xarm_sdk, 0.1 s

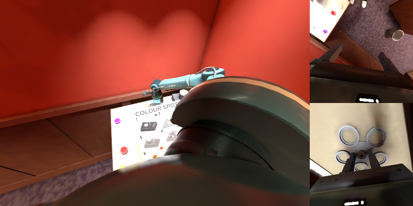R 405 -470 17, -2 -1 -100, 64 -76 0, 37. L 434 165 490, 0 0 -100, 0 100 0, 110. Base. Head -50 44. Camera 82 -63 585, 46 -55 -70, -77 -64 0
right.set_servo_cartesian([404.7, -470.3, 17.0, -179.8, 1.2, 40.1])
right.set_gripper_position(287)
left.set_servo_cartesian([434.4, 165.4, 490.0, -180.0, 0.0, -180.0])
left.set_gripper_position(850)
base.move(0.0, 0.0, 0.0)
head.move(-50.0, 44.2)

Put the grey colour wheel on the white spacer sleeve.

right.set_servo_cartesian([404.7, -470.4, 17.1, -179.8, 1.2, 40.1])
right.set_gripper_position(1)
left.set_servo_cartesian([434.5, 165.3, 489.9, -180.0, 0.0, -180.0])
base.move(0.0, 0.1, 0.0)
